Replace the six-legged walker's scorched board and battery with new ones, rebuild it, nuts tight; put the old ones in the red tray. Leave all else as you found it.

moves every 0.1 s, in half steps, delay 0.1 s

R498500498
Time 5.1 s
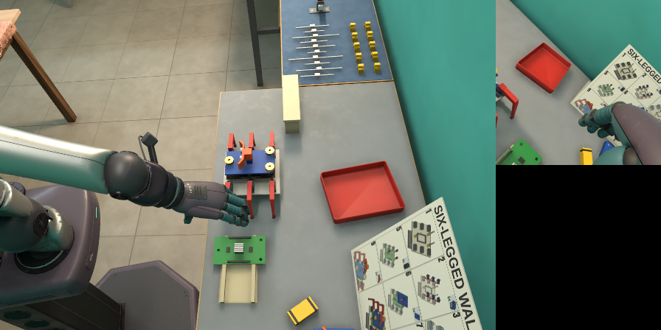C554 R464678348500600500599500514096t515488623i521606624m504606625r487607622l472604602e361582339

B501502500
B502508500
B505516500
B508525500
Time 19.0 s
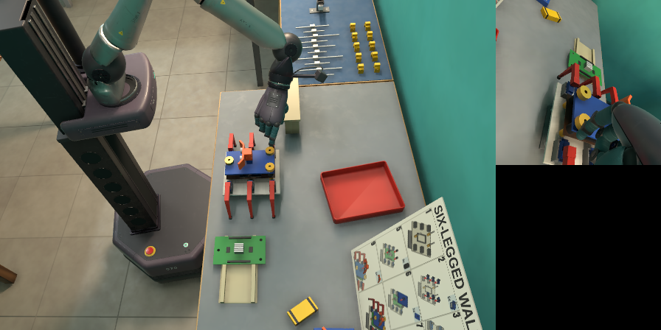C554 R496715430491600503464500407052t515499625i515587626m506544575r490540566l478540559e441607470

R481498478i498507499
R491498479i499506499
R499498480i501507499
R512500482i501505499
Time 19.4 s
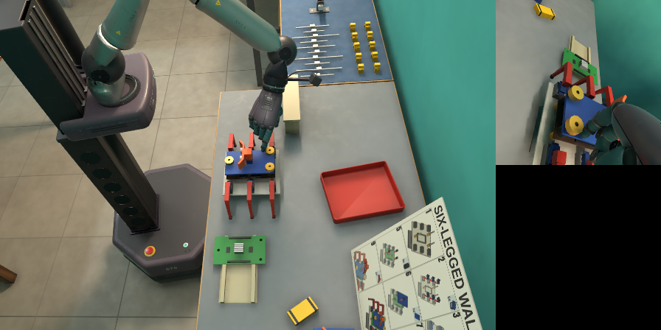C554 R493715428491600504463500407054t515499625i512592626m506544575r490540566l478540559e440606469

R522500485i502502499
R530498486
R535498489i504498501
R532498500i505494502
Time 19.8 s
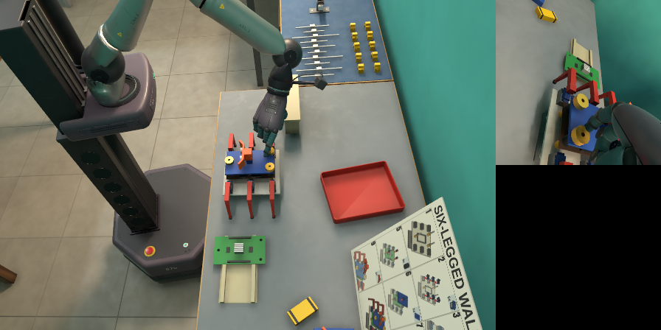C554 R496715424490599504462500408059t515499625i512602623m506544575r490540566l478540559e442608468

R524498511i504492503
R514500518i502491502
R505500520i501493501
R496500517i500494501
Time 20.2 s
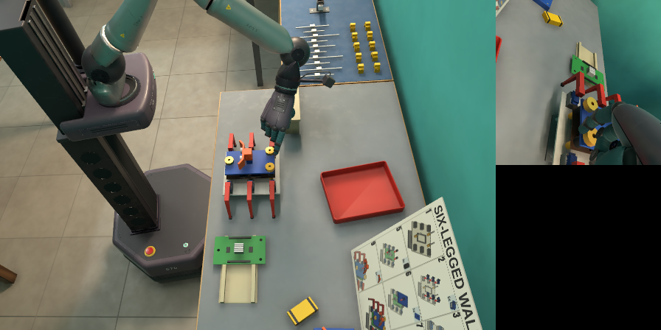C554 R501715426491599504463500407055t515499625i517594626m506544575r490540566l478540559e444610468

R486498514i499500500
R474498514i498502500
R461498513
R459500507i497504499
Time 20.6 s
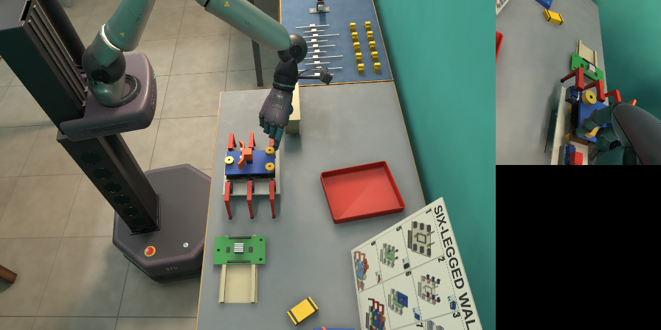C554 R499714429491600504464500407053t515499625i519589626m506544575r490540566l478540559e443609470

R464500499i497508499
R474498485i496509498
R481498476i497510498
R488498473i498510498
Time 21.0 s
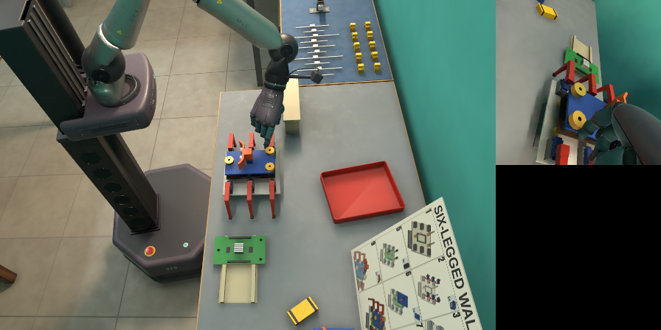C554 R494714429491600504463500407053t515499625i514590626m506544575r490540566l478540559e440606471

R499500476i500509498
R514500482i501502500
R524500485i502496501
R531500488i502494501
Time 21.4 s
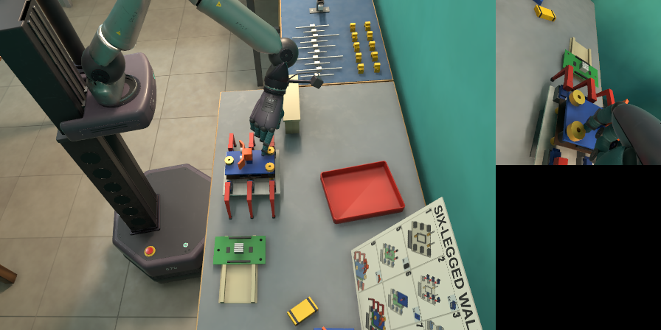C554 R494715426491599504463500407058t515499625i513600624m506544575r490540566l478540559e441606469

R533500492i503493502
R533498502i503491502
R524498513i503490502
R513500521i501490502
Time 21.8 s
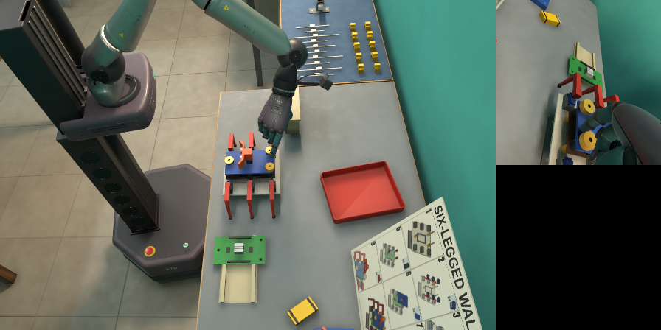C554 R499715424491599504462500407057t515499625i515599625m506544575r490540566l478540559e444609468

R505500522i500492501
R494500517
R486498514i499502500
R474498514i499505499e486484500
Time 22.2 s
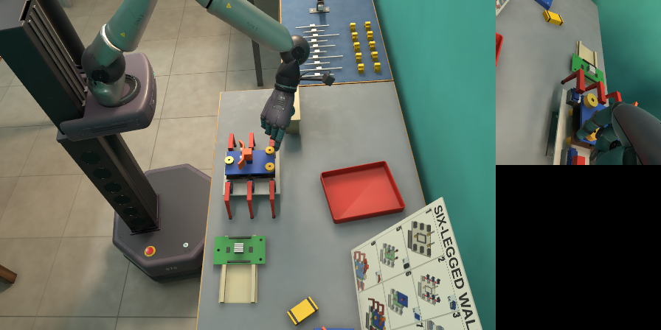C554 R500715427491600504463500407052t515499625i516589626m506544575r490540566l478540559e444610470

R463498513
R459500507i497506499
R464500499i497509499
R472500486i497510498
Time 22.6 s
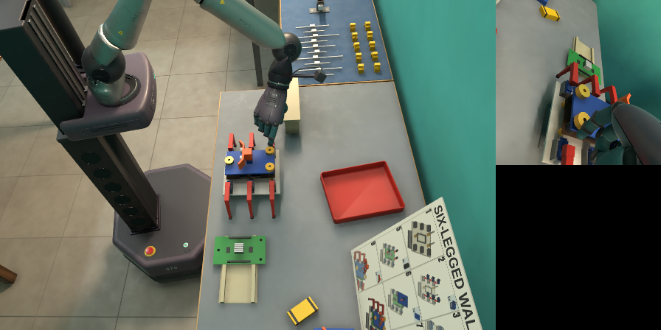C554 R495715430491600504463500407052t515499625i516588626m506544575r490540566l478540559e441607470

R481500476i498510498
R491500475
R501500478i501506499
R514500482i502498500
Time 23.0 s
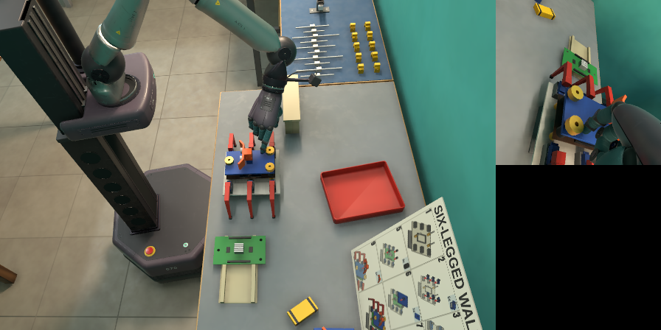C554 R493715427491600504463500407057t515499625i513599624m506544575r490540566l478540559e440605470

R520498485i502496501
R517498490i502494501
R511498494i502494502
Ri503492502
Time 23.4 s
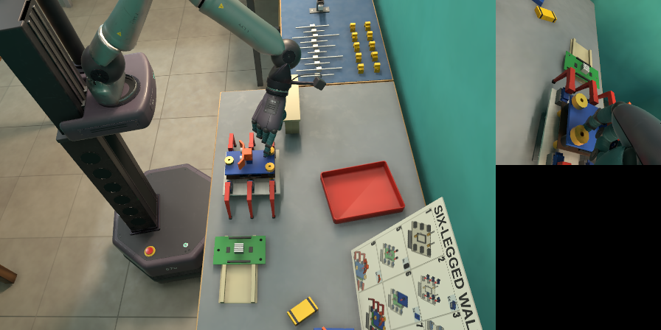C554 R495715424490599504462500407058t515499625i513600624m506544575r490540566l478540559e442607468

Ri503491502
Ri503490502
Ri502489502
Ri502489502
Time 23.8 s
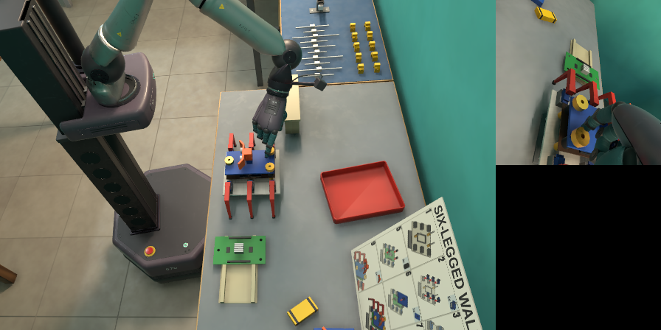C554 R495715424490599504462500408057t515499625i515599625m506544575r490540566l478540559e442607468

Ri502488502
R512500502i502488502
R524500501i502487502
R531500504i502486502
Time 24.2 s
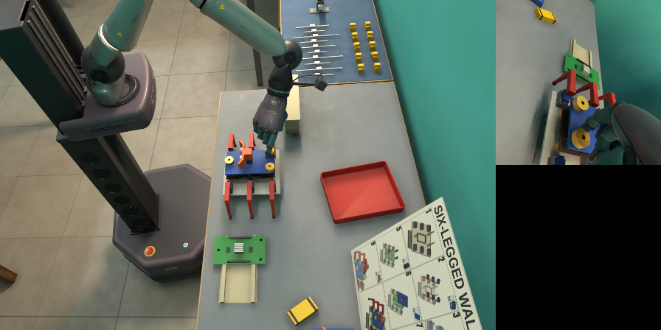C554 R496715423490599503462499408057t515499625i515598625m506544575r490540566l478540559e442608468

R526498515
R517498520i500488501
R507498523i499493500
R498498516i499504499
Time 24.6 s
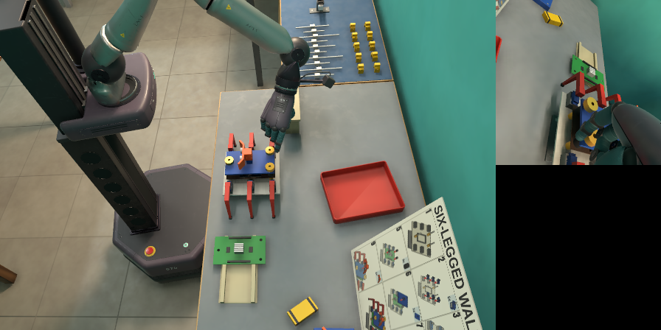C554 R501715426491599504463500407050t515499625i517584627m506544575r490540566l478540559e444610468

R490498515i498509499
R477498513i499509499
R466498515
R459498509i498505499
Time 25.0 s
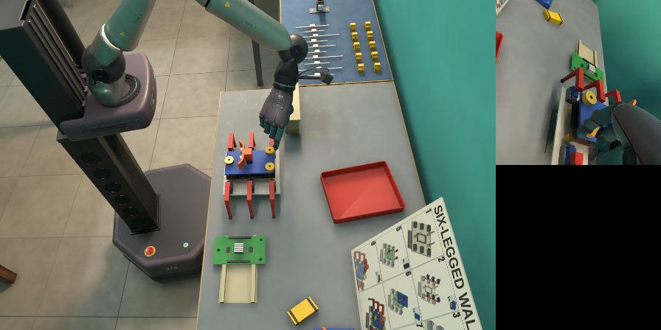C554 R500714429491600504463500407053t515499625i518589626m506544575r490540566l478540559e444609470

R460498501i497508499
R468500488i497509499
R477502479i497510499
R489500475i498509498
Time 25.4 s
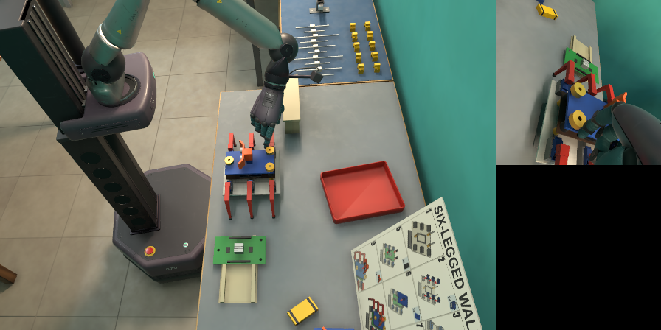C554 R493714429491600504463500407053t515499625i514591626m506544575r490540566l478540559e440606471

R497500476i500508498
R510498481i501503499
R520498483i502497501
R528498486i502495501
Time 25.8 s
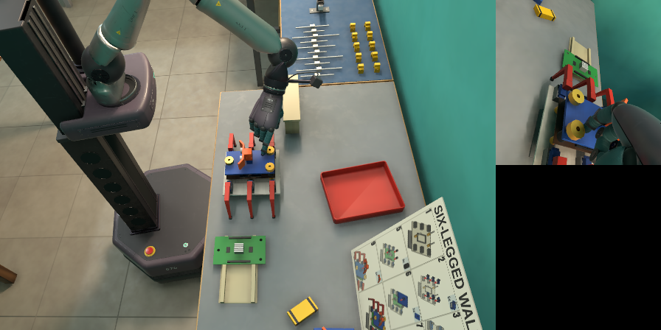C554 R494714425491599504462500407058t515499625i513600624m506544575r490540566l478540559e440606470

R535500491i502493502
R534502500i503492502
R528502511i503490502
R516500516i501490502
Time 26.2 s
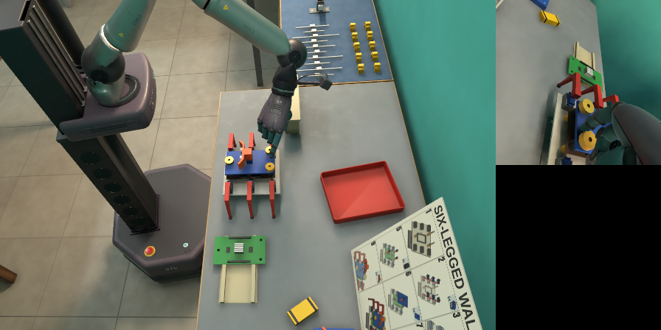C554 R499714424491599504462500407058t515499625i515600625m506544575r490540566l478540559e444609468

R509498519i500492501e502502500
R498498518i499496500
R490498515i499502500
R478498515i499505499
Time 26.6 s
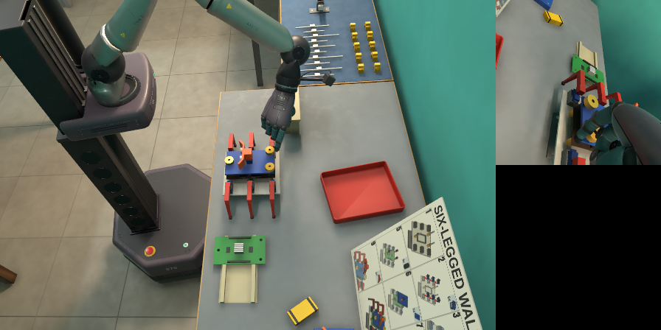C554 R501715427491600504463500407052t515499625i516589626m506544575r490540566l478540559e445610469

R466498515
R459498509i498505499
R460500503i497507499
R470500490i497509499
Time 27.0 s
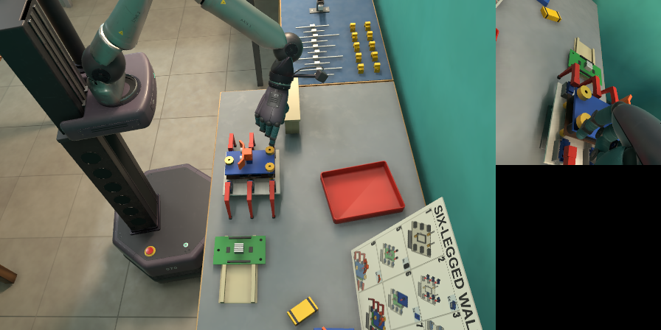C554 R496714430491600504463500407052t515499625i517588626m506544575r490540566l478540559e442607470

R477500479i497510498
R487500476i498510498
R495498474i500509498
R509498479
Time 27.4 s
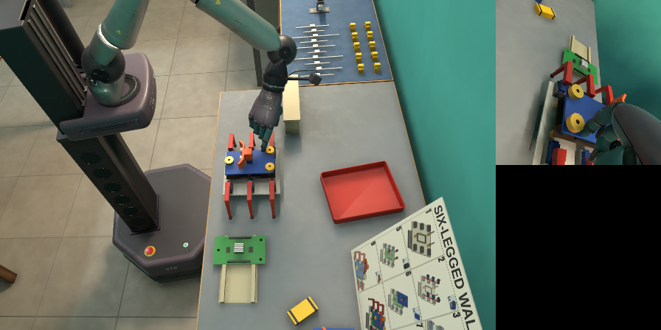C554 R493715428491600504463500407056t515499625i513597625m506544575r490540566l478540559e440605470

R520500483i502499500
R529502488i502496501
R535502491i503494502
R532502500i503492502
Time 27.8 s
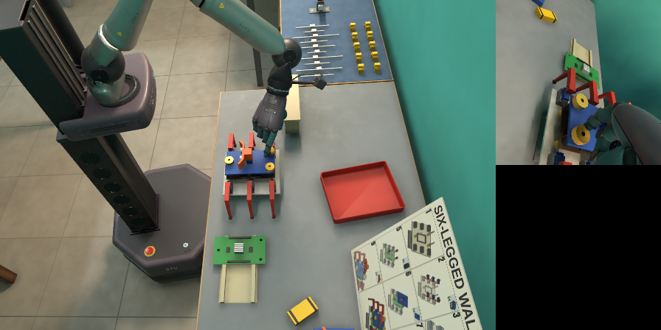C554 R496715424490599504462500408059t515499625i513602623m506544575r490540566l478540559e442607469

R527500509i503490502
R516498516i501489502
R509496519i500490502
R498498516
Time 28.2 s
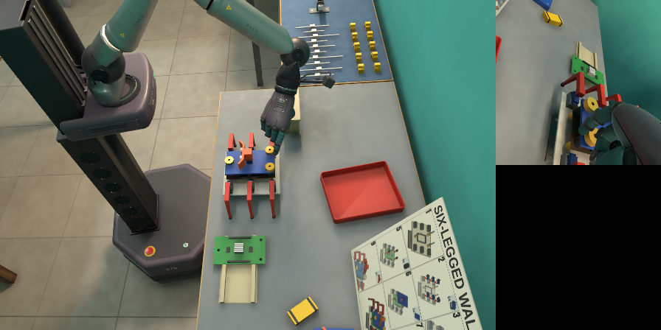C554 R501715425491599504463500407055t515499625i516595625m506544575r490540566l478540559e445610469

R490498513i499502500
R476498513i499504499
R464498515
R457498510i498505499
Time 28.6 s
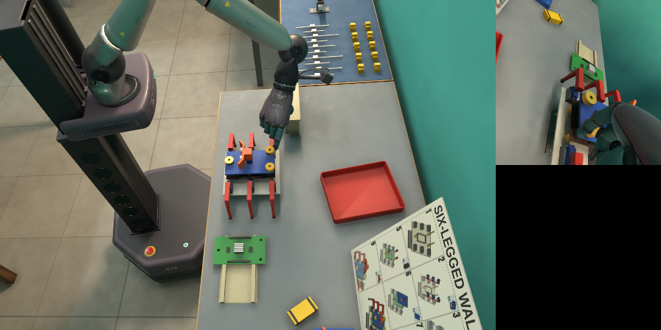C554 R500714429491600504463500407053t515499625i517589626m506544575r490540566l478540559e444609470

R460498501i497508499
R470498490i497510498
R479500481i498510498
R489500477i499509498
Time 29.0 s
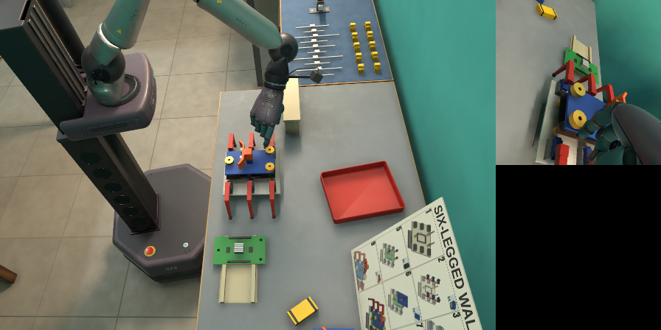C554 R494714430491600504463500407053t515499625i514591626m506544575r490540566l478540559e440606471

R497500478i500508499
R510500481i501504499
R520500483i502497501e512512484
R519498487i502495501
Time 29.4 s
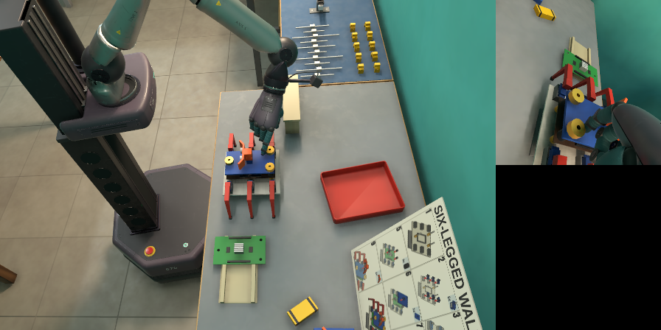C554 R493715426491599504463500407058t515499625i513600624m506544575r490540566l478540559e440606470

R513498494i502493502
Ri503491502
Ri503490502
Ri503489502
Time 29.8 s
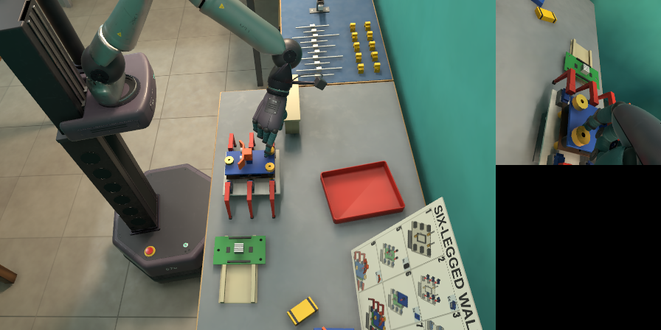C554 R495714424490599504462500408058t515499625i514600624m506544575r490540566l478540559e442607468

Ri503488502
Ri503488502
Ri502487502
R503500506i502486502
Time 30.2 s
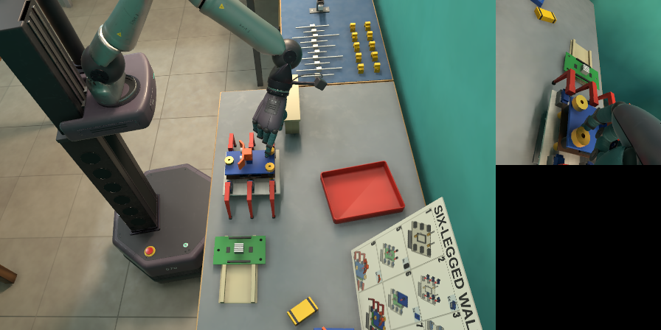C554 R495714424490599504462500408057t515499625i515599624m506544575r490540566l478540559e442607468

Ri502485502
R509500505i502484502
R521498503i501484502
R529498506i501483502
R528498514i501482502
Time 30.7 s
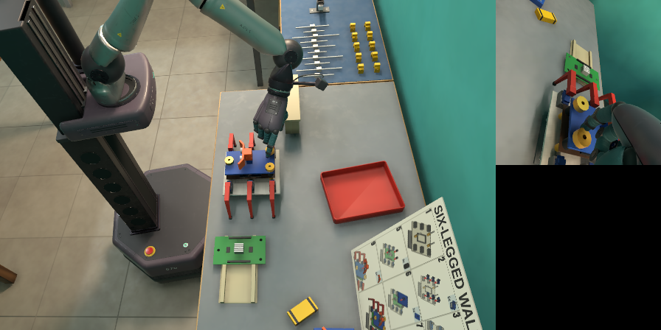C554 R496714424490599503462499408057t515499625i515599624m506544575r490540566l478540559e443608468

R521500519i500483502
R509500523
R500498518i499504500
R492500515i499511499
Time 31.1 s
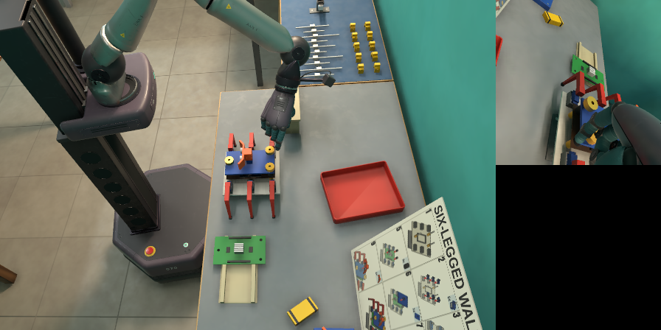C554 R501714426491600504463500407048t515499625i517581627m506544575r490540566l478540559e444610469

R481500513i499512499
R467500512i499508499
R461498509
R460500501i497506499
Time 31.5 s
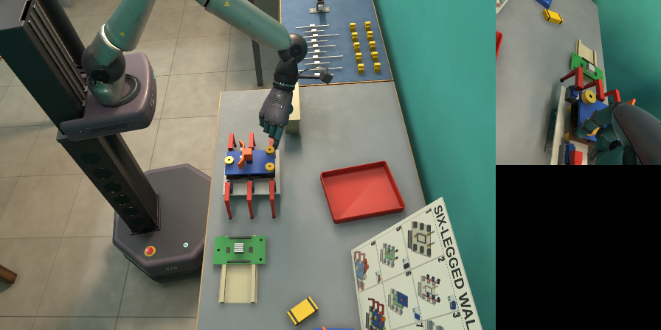C554 R499714429491600504463500407053t515499625i517589626m506544575r490540566l478540559e443608470

R468498490i497508498
R477500479i498509498
R487500476i499510498
R493500475i500510498
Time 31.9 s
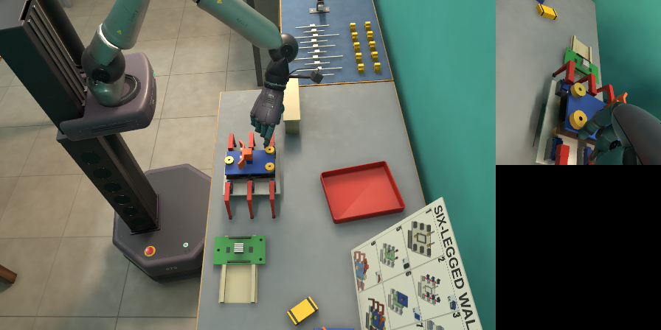C554 R494714430491600504463500407053t515499625i514589626m506544575r490540566l478540559e440606471

R505500479
R517500480i502505499
R528500484
R533498488i503499501
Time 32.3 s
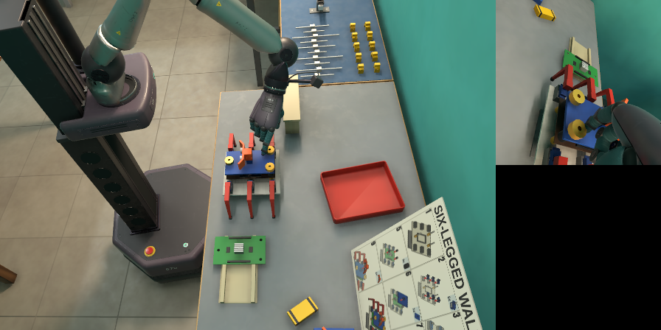C554 R494715425491599504462500407058t515499625i513600624m506544575r490540566l478540559e441606469

R532498496i503496502
R527498505i503493502
R516500512i501492502
R508500517i500492501
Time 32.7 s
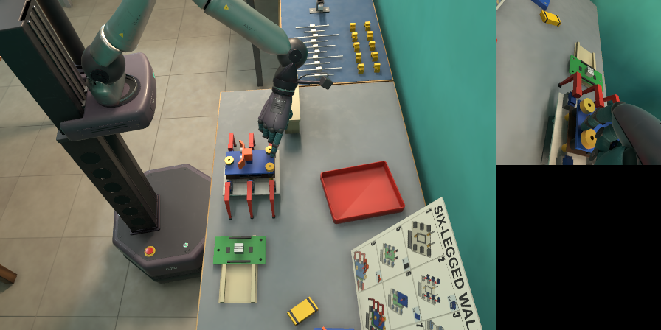C554 R500714424491599504462500407058t515499625i516600624m506544575r490540566l478540559e444609468

R500500518i500493501
R492498515i499495501
R479498513
R467498512i498498500
